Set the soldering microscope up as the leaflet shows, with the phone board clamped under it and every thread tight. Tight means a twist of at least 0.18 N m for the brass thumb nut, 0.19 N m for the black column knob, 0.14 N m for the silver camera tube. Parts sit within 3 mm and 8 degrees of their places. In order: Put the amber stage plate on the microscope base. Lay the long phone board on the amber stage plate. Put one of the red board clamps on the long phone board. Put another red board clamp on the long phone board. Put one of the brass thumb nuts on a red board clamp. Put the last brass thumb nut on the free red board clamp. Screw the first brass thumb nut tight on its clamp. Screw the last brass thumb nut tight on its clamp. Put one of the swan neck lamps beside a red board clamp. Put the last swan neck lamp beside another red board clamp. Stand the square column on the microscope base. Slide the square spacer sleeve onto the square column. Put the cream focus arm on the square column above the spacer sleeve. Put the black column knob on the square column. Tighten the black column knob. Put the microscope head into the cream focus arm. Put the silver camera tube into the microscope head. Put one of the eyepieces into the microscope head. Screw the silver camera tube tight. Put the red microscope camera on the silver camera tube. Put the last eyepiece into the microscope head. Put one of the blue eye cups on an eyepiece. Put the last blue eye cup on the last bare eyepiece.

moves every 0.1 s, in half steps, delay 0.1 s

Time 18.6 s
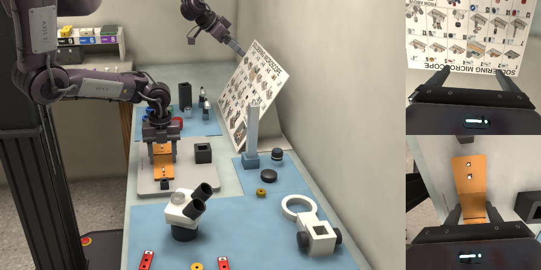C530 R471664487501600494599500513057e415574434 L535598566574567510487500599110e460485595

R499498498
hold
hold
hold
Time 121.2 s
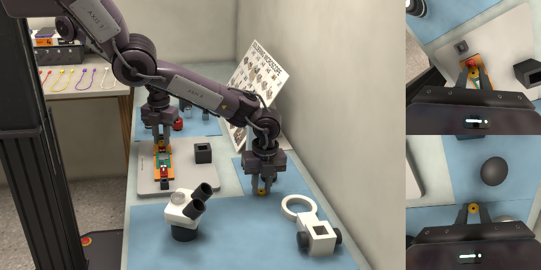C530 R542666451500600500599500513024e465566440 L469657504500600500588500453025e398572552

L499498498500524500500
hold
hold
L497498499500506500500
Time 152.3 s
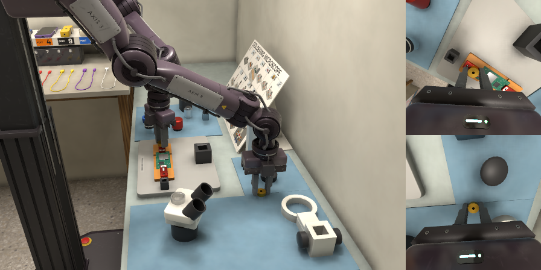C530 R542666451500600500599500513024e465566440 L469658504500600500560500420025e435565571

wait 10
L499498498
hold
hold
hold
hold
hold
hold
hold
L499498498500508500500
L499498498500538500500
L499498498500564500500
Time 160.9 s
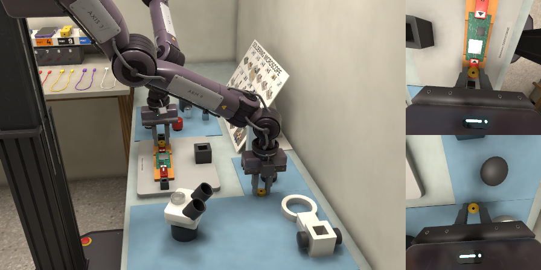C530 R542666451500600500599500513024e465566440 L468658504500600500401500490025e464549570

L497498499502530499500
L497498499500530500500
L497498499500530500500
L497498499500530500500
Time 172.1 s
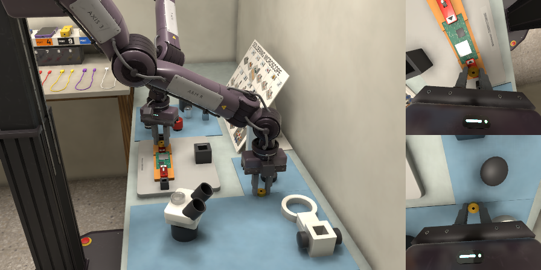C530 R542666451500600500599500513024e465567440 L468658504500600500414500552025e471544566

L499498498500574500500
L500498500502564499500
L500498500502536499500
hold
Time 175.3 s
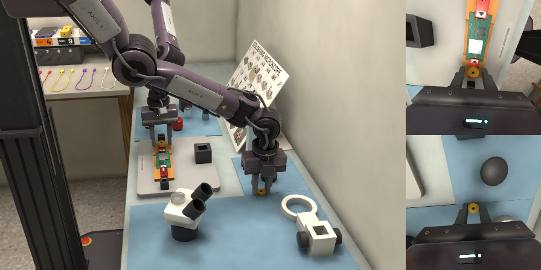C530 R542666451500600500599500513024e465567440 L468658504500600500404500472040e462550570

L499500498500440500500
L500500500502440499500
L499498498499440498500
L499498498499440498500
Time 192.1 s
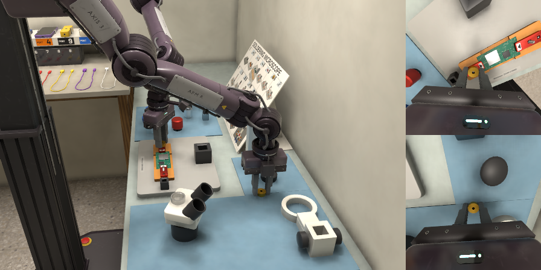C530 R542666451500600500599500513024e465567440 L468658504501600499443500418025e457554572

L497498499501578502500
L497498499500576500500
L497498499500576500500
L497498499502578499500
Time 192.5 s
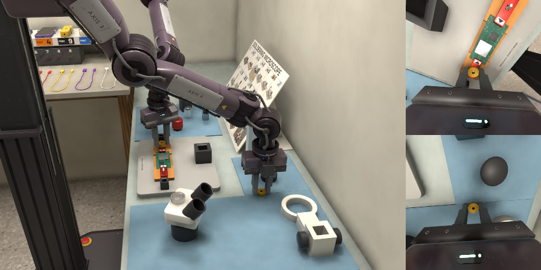C530 R542666451500600500599500513024e465567440 L468658504500600499404500472025e464549570

L497498499502578499500
L499498498500576500500
L499498498500576500500
L499498498500576500500
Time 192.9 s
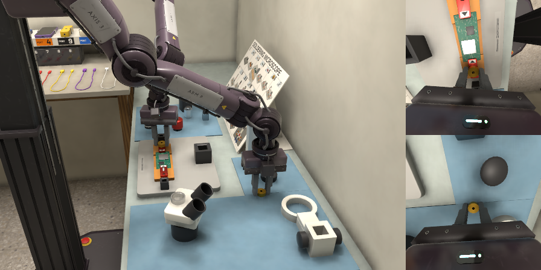C530 R542666451500600500599500513024e465567440 L468658504500600499405501531025e471544566

L499498498502576499500
L499498498502578499500
L498498501500568500500
L498498501500536500500
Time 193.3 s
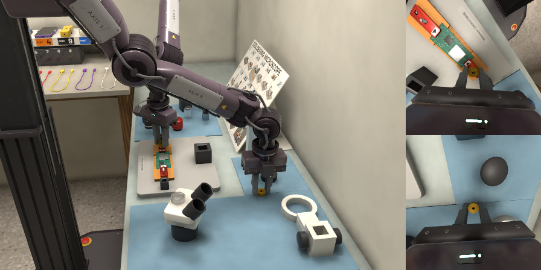C530 R542666451500600500599500513024e465567440 L468658504501600500433501574025e477538560

L498498501500510500500
hold
hold
L497498499500500500515
hold
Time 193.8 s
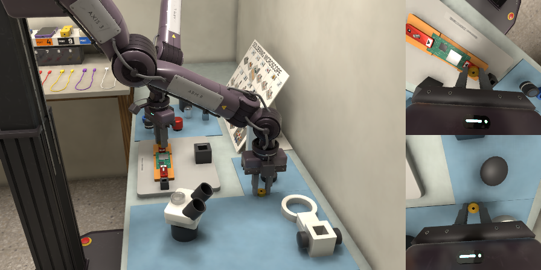C530 R542666451500600500599500513024e464567440 L468658504500600499440501580025e478538560

hold
hold
L500500500
hold
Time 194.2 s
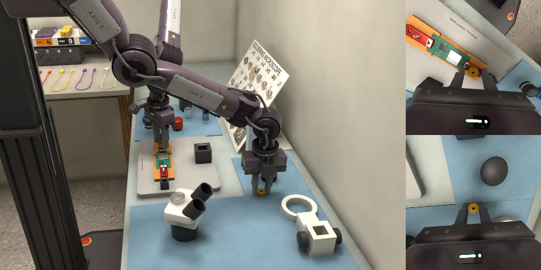C530 R542666451500600500599500513024e465567440 L468658504500600499440501580040e478538560

hold
hold
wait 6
L498498501500492500500
L498498501500470500500
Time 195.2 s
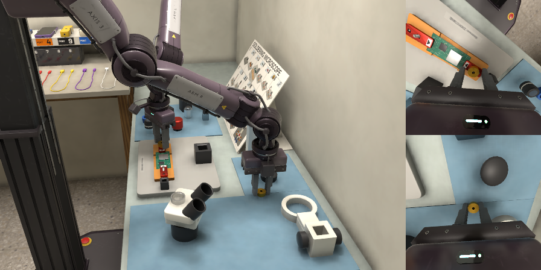C530 R542666451500600500599500513024e465567440 L468658504500600499438501579040e478538560

L497500499500448500500
L499500498500440500500
L500498500499440498500
L500498500499442498500
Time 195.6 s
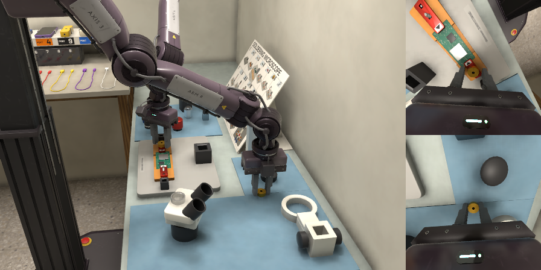C530 R542666451500600500599500513024e465567440 L469658504501600499409501540040e473542564

L497500499500440500500
L497500499500440500500
L497500499500442500500
L500498500500440500500
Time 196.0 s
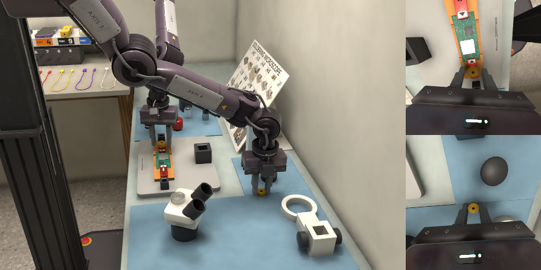C530 R542666451500600500599500513024e465567440 L468658504501600499400501501040e468546568

L500498500500440500500
L500500500499442498500
L499500498499442498500
L499498498500440500500
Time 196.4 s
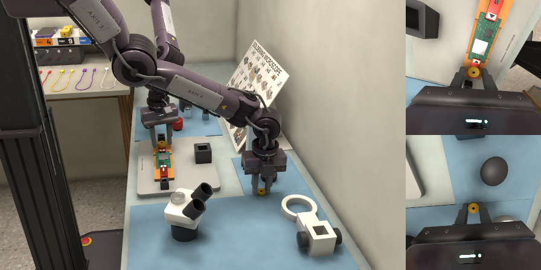C530 R542666451500600500599500513024e465567440 L469658504501600499413501451040e462550570

L497500499500440500500
L497500499500440500500
L499498498500440500500
L500498500500442500500
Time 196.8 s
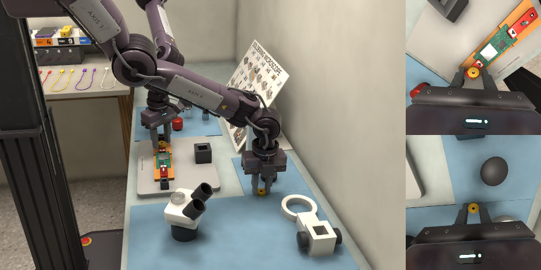C530 R542666451500600500599500513024e465566440 L469658504501600500440500420040e457554572

L497500499500442500500
L497500499500440500500
L497498499500440500500
L499498498499442498500
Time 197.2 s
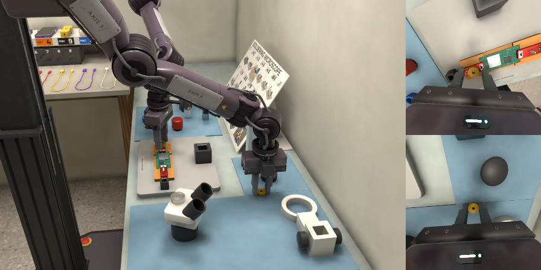C530 R542666451500600500599500513024e465566440 L468658504501600500488500401040e451557573

L499500498499442498500
L497500499500440500500
L497500499500440500500
L498500501500442500500
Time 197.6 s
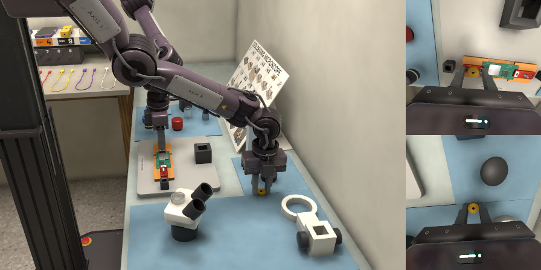C530 R542666451500600500599500513024e465566440 L468658504501600500528500404040e445561573

L500498500500442500500
L499498498500448500500
L497500499502470499500
hold
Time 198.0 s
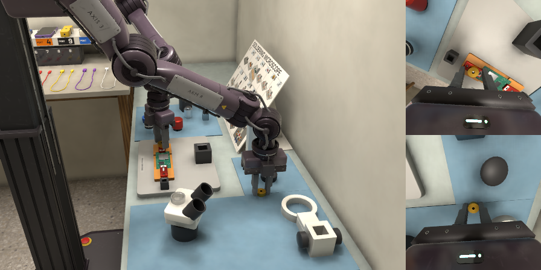C530 R542666451500600500599500513024e465566440 L468658504501600501560500420040e440563572

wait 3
L499498498
hold
hold
L500500500500500500493
hold
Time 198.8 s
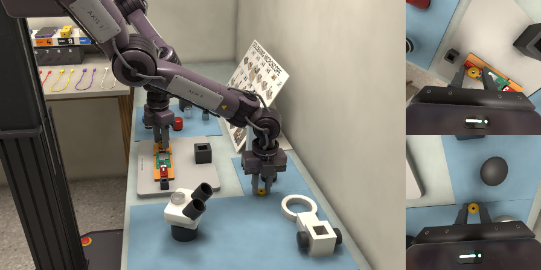C530 R542666451500600500599500513024e465566440 L468658504501600501560500420040e440563572

hold
L497498499500500500504
hold
L497500499500500500493
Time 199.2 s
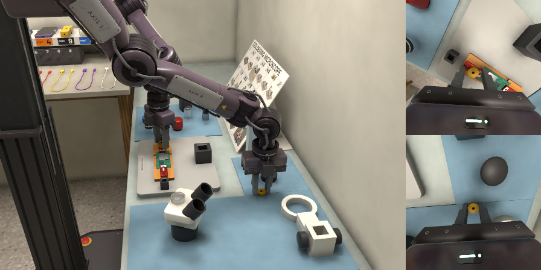C530 R542666451500600500599500513024e465566440 L468658504501600501560500420033e440563572

hold
hold
L499498498500500500493
hold
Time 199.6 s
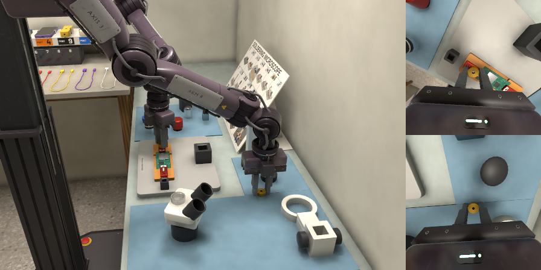C530 R542666451500600500599500513024e465566440 L468658504501600501560500420025e440563572

hold
L499498498500500500493
L499498498500500500504
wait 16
L498498501500510500500
L500498500500540500500
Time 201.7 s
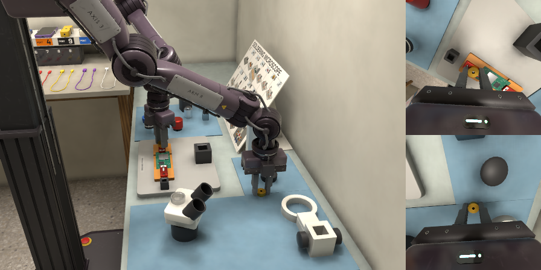C530 R542666451500600500599500513024e465566440 L468658504501600500554500416025e440563572

L499498498500566500500
L499498498502576499500
L499498498502578499500
L497498499500578500500
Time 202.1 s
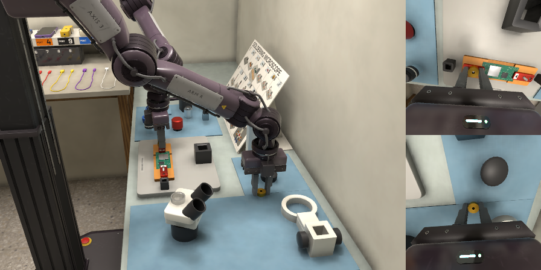C530 R542666451500600500599500513024e465566440 L468658504501600500499500400025e448559572

L497498499500578500500
L497498499500578500500
L497498499500578500500
L500498500500572500504
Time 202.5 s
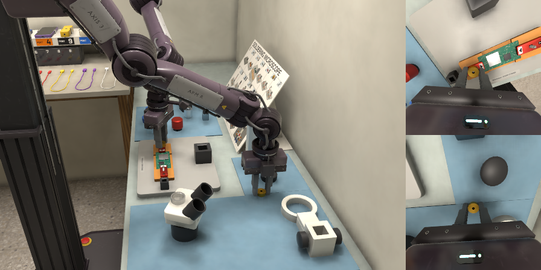C530 R542666451500600500599500513024e465566440 L468658504501600500443500418025e455555572

L498498501500552500500
L498498501502534499504
L498498501502526499500
L498498501502526499500
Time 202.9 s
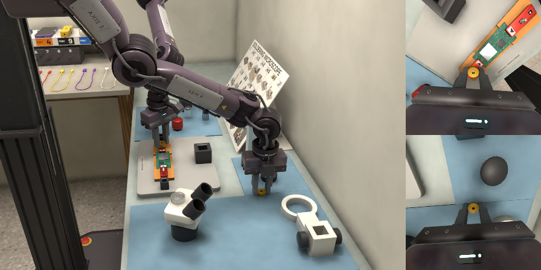C530 R542666451500600500599500513024e465567440 L468658504501600500424501436025e459552571

L498498501500526500500
L499498498500526500500
L499498498502526499500
L499500498500526500500
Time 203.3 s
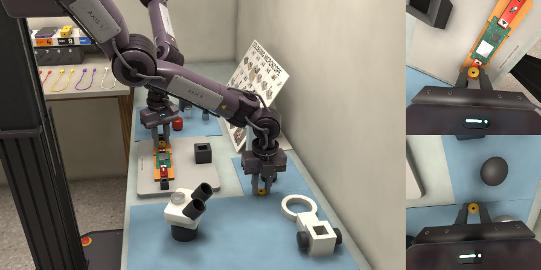C530 R542666451500600500599500513024e465566440 L468658504501600500412501452026e462551570

L497500499500532500500
L497500499500552500500
L497498499500570500500
L499498498502576499500
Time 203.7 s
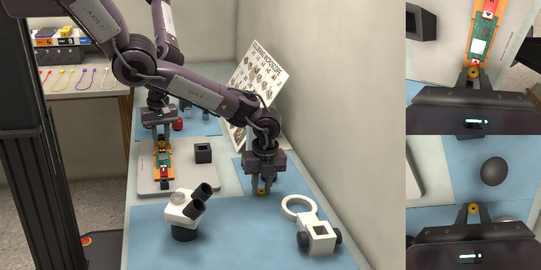C530 R542666451500600500599500513024e465566440 L468658504501600499401501486025e466547569

L497498499502578499500
L499498498500578500500
L497498499500572500504
L498498501502552499500
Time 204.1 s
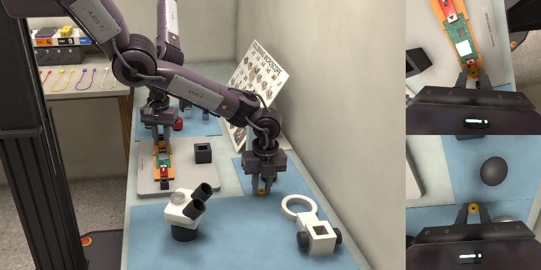C530 R542666451500600500599500513024e465567440 L468658504500600499410501543025e473542564

L498498501502532499500
L497498499500526500500
L497498499500526500500
L497500499500526500500
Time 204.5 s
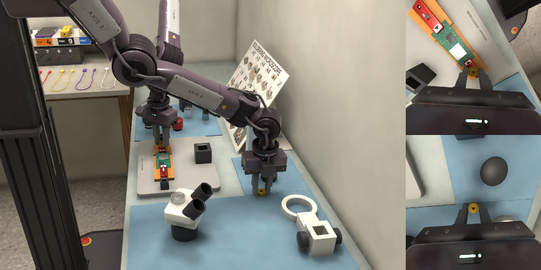C530 R542666451500600500599500513024e464567440 L469658504501600499422501562026e476540562

L497500499500526500500
L497498499500526500500
L499498498500526500500
L499498498500522500500
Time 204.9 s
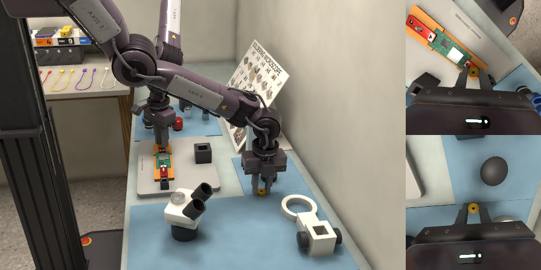C530 R542666451500600500599500513024e464567440 L468658504500600499436501577025e478538560

L500498500500512500500
L500498500500504500504
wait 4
L497498499500500500515
hold
hold
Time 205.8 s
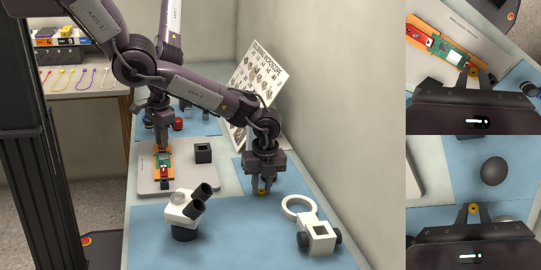C530 R542666451500600500599500513024e465567440 L469658504500600499440501580025e478537559

hold
hold
L500500500
hold
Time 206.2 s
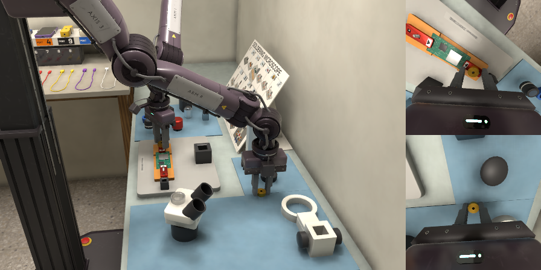C530 R542666451500600500599500513024e465567440 L469658504500600499440500580040e479537559

hold
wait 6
L497498499500492500500
L497498499500470500500
L497500499500448500500
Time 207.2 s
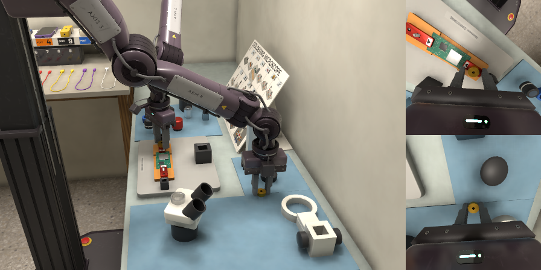C530 R542666451500600500599500513024e465567440 L469658504500600499436500576040e478538560

L498500501500440500500
L498500501500440500500
L498500501499440498500
L498498501499442498500
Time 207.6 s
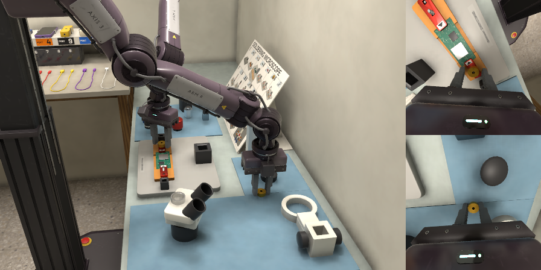C530 R542666451500600500599500513024e465567440 L468658504500600499408500540040e473542565

L499498498500442500500
L500500500500440500500
L497500499500440500500
L498500501500442500500
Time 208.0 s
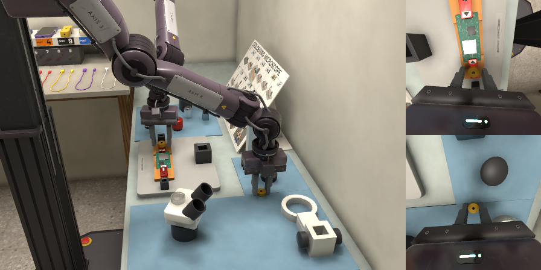C530 R542666451500600500599500513024e465567440 L468658504501600499401501489040e467546568

L499498498500442500500
L499498498500440500500
L499500498500440500500
L498500501500440500500
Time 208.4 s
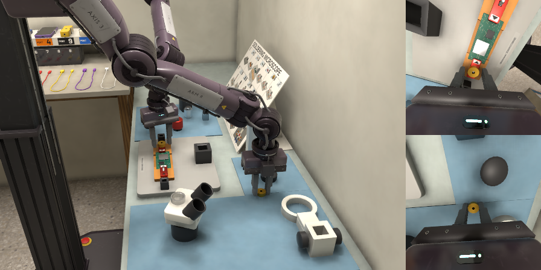C530 R542666451500600500599500513024e465567440 L469658504501600499416500446040e462550570

L498498501499440498500
L499498498499442498500
L498500497500442500500
L497500499500440500500
